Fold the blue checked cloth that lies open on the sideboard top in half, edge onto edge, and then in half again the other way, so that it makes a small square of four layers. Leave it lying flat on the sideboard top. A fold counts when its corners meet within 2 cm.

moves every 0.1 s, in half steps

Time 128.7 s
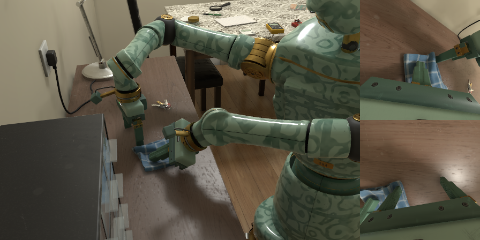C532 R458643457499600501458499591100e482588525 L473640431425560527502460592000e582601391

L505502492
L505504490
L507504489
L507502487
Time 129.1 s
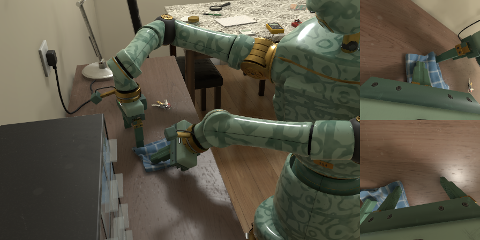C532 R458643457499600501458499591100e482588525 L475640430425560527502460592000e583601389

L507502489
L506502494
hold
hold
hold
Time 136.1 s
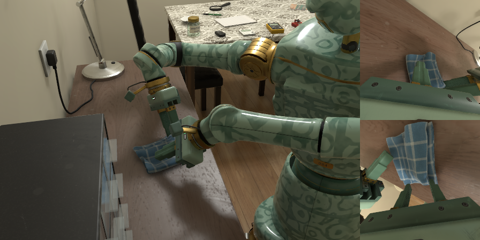C532 R488638450527585455456552573046e489615541 L479635427425560527502461592000e586597385

R497484516 L557482536488514495500
R499482516 L565494544486516495500
R499478512 L567500544488516495500
R500476506 L558504532490512495500
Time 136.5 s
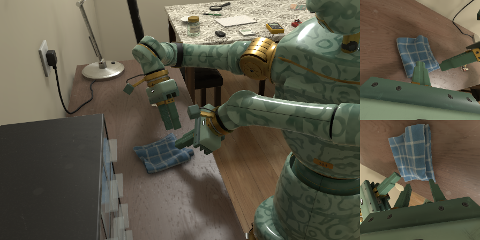C532 R488633453527585455456552573046e490616542 L492633436430566529511470595000e590589381

R500480502 L542504523492510497500
R500488502 L523502515
hold
hold
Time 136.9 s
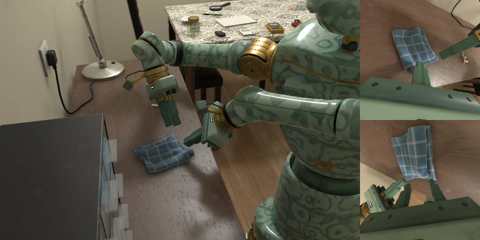C532 R488631453527585456456552573046e490614541 L497634438432567529514472595000e592586380

hold
R503506480 L502504500
R506512464 L504506500
R506518468 L506508500
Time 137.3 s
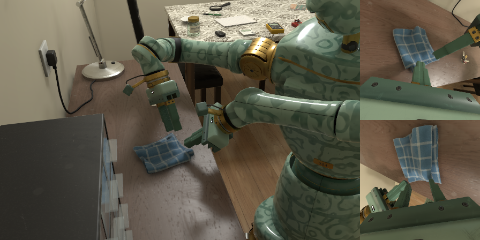C532 R488633448527586456456552573046e488610540 L497635438432567529514472595000e592586380

R503518482 L506508502
R502512494 L504506504
hold
hold
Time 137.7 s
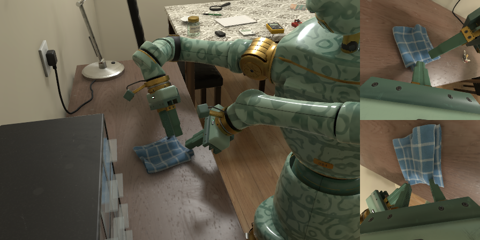C532 R489636447527585456456552573046e488609539 L498636438432567529514472595000e592587379

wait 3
R502498500
hold
R502498500
hold
hold
R500502500 L502502502
R500508500 L502508504
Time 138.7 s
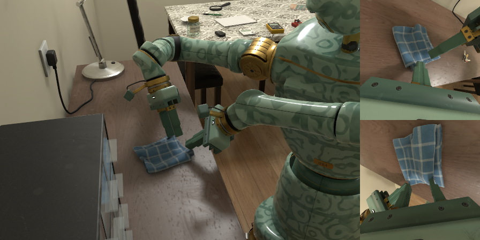C532 R489636446527585456456552573046e488608539 L498637438432567529514472595000e592587379

R500512502 L501512508
R500514502 L501514510
R500512500 L501514508
R502508500 L500514506
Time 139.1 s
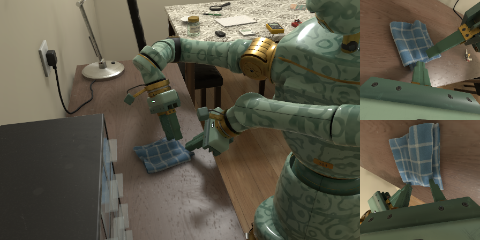C532 R489639446527585456456552573046e488610540 L497640440432567529514472595000e591588380

R502506502 L500510504
R500506502 L500508502
hold
L500504500
hold
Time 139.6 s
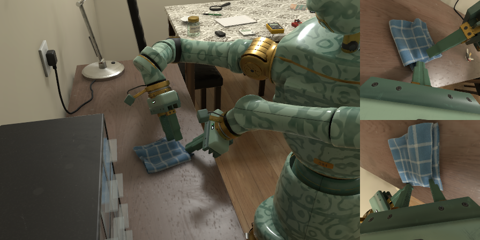C532 R489639446527585455456552573046e488610540 L497641440432567529514472595000e590590380

hold
R502504502
R500502504
R501502508
R501504510 L500502502
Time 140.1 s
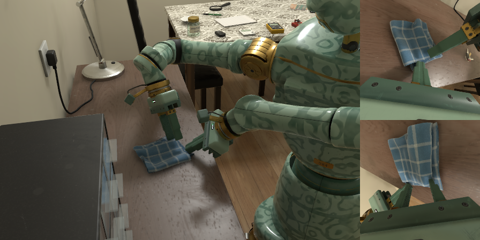C532 R489639447527585456456552573046e488612540 L497641440432567530514472595000e590590380

R501502510
R501502510
R501504510
R501502508
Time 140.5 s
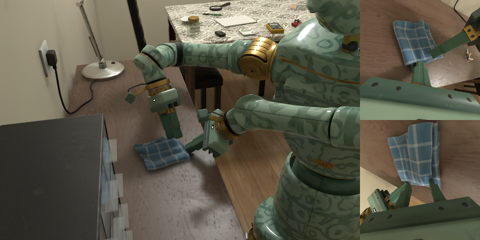C532 R489639449527585455456552573045e489615541 L497641441432567529514472595000e590589380

R500502506
hold
hold
hold
R500502504
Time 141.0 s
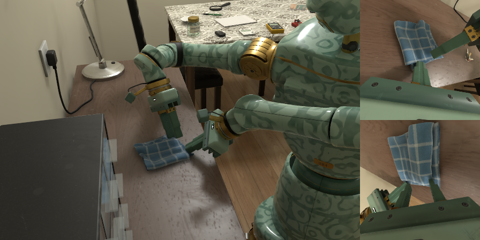C532 R489639450527585455456552573046e490615541 L497641441432567529514472595000e590590381

R498504506 L502504500
R499504510
R497502512
R497502512
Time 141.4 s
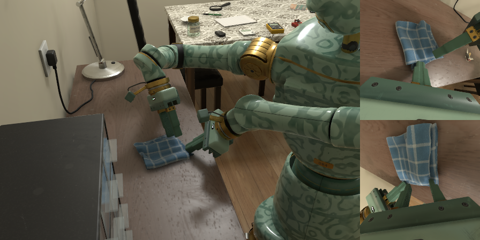C532 R488639452527585455456552573046e491617542 L497641441431567530514472595000e590590380

R497504510
R499504508
hold
L500502498
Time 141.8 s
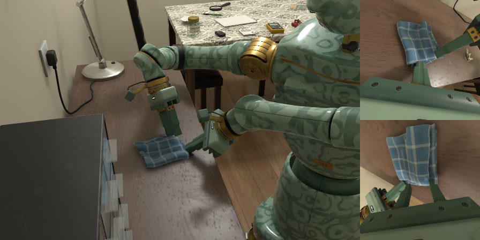C532 R488639452527585455456552573045e491619542 L497641441431566530514472595000e590590380

hold
hold
R498502504
R492502507
R488502507
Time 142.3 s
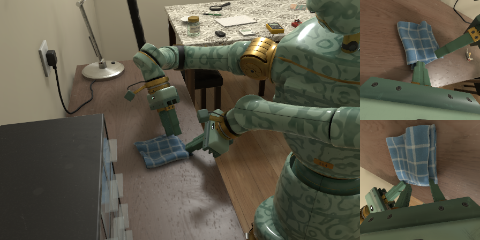C532 R488639453527585455456552573045e491619543 L497641441432567530514472595000e590590380

R487502509
R485502509
R483502509
R480502507
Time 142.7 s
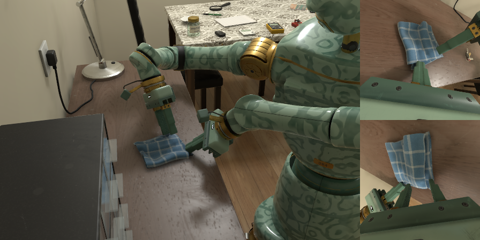C532 R485639454527585455456552573046e492619543 L497641441432567530514472595000e590590380

R480502503
R482502501
R490502501
R494502500
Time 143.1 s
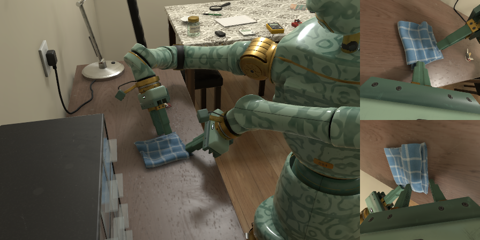C532 R481640455527585456456552573046e491619543 L497641440432567530514472595000e590589380

hold
hold
hold
R508492499506504504500 L510492499
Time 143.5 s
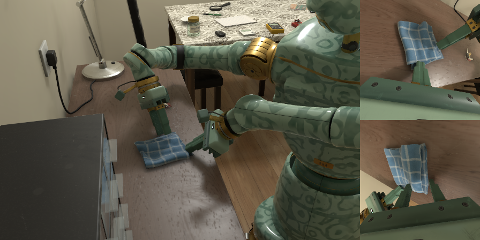C532 R481640455527585456456552573046e491618542 L497641440432567530514472595000e590590380

R516486501513506507500 L518480497
R520488501519508511500 L522478497
R520496499523512513497 L520488497
R518504497525514514500 L516494497
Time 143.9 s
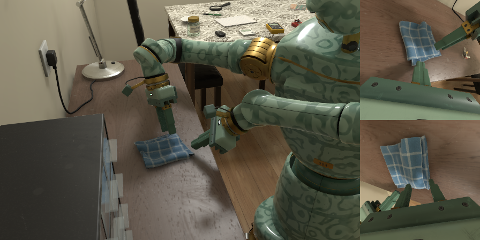C532 R484638455519592466458539582045e489611541 L501638440432567529514472595000e593587378

R516506499527512514500 L516494497
R518504499527512512500 L518492497
R516504499523512513500 L516492495
R512502499515508509500 L510496497
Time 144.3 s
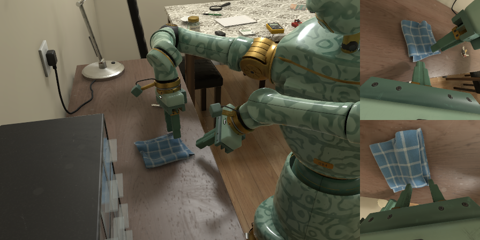C532 R488640454505599484464517592043e485598535 L505636439432567529514472595000e595585376

hold
hold
hold
R500500500
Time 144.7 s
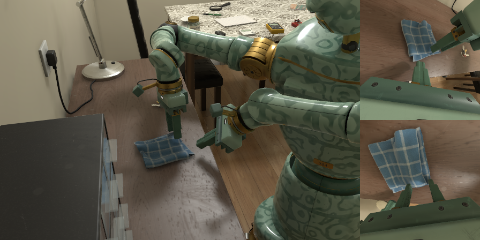C532 R488640454505599485465516592043e485596534 L505636439432567529514472595000e596585376

R502508500504500500500
R506516500508500499500
R506516500506500502500
R502512502504500502497
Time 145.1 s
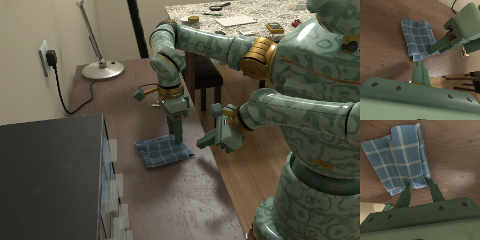C532 R489643454504599489464511593042e484594532 L505636439432567529514472595000e596585376

R500506502500500500509
hold
hold
R500502500500500500500
hold
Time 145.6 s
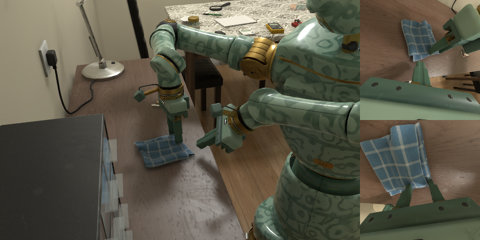C532 R489643454504599490464511593042e484593532 L505636439432567529514472595000e596585376

hold
hold
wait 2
R500500502496500498500
R500500504494500498497
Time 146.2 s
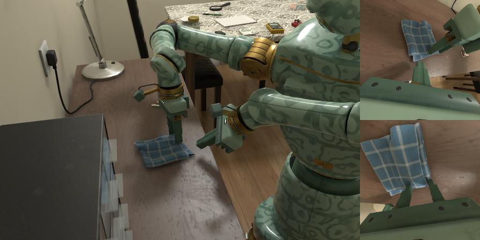C532 R489643454505599489465512593042e484594533 L505636439432567529514472595000e595585376

R498502504494500498500
R498502504
hold
R500502502
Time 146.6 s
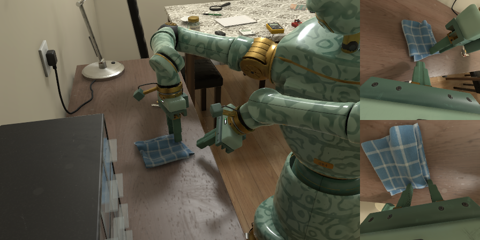C532 R489643455505599486465515592039e485597534 L505636439432567529514472595000e596585376

R500502502498500500497
hold
hold
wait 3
R500502502500496498500
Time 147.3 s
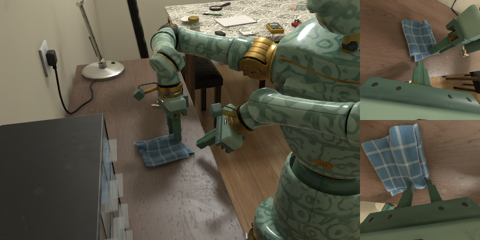C532 R489643455505599486465515592036e485598535 L505636439432567529514472595000e595585376

R500502504498490496497
R500502506496488496500
R500502504496490498500
R500502504498494498500
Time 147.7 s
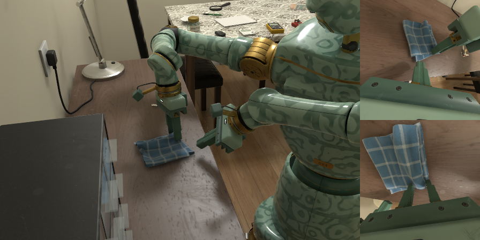C532 R489643456508598484458518589032e486600536 L505636439432567529514472595000e596585376

hold
hold
R502502500498500500497
hold
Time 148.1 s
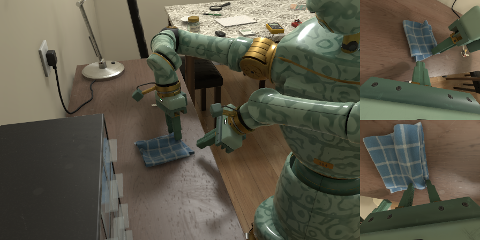C532 R488643456508598484457518589032e486601536 L505636439432567529514472595000e596585376

hold
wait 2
R500502502
hold
hold
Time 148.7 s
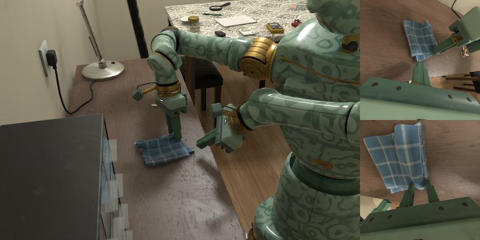C532 R489643456508598483457519589029e486601537 L505636439432567529514472595000e596585376

hold
R502498500
R500494500500500500503
R500488502
R500482504500500500505 L502498502
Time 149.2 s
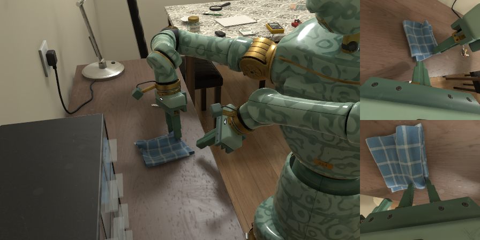C532 R488641456508598483457519589035e486601536 L505636439432567529514472595000e595585376

R500476504
R500474504
R500482502
hold
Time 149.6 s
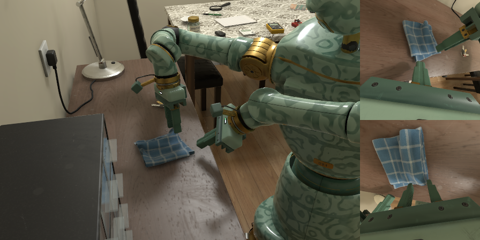C532 R488637457508598484457518589035e486600536 L505636439432567529514472595000e596585376

hold
hold
R500500506
R499500512
R497498516
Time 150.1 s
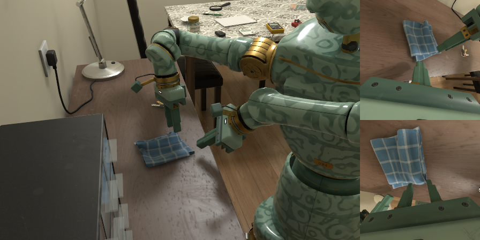C532 R488637458508598483457519589035e486601537 L505636439432567529514472595000e596585376

R497496516
hold
hold
hold
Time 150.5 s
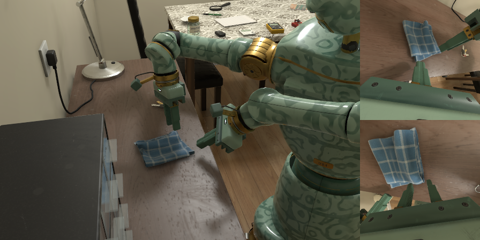C532 R488637460508598483457519589035e487604538 L505636439432567529514472595000e596585376

R501468510500500500512 L516468497500500500520
R499434518500500500523 L532438492500500500540
R501418520 L539422489
R501424518500498500512 L537428490500500500520
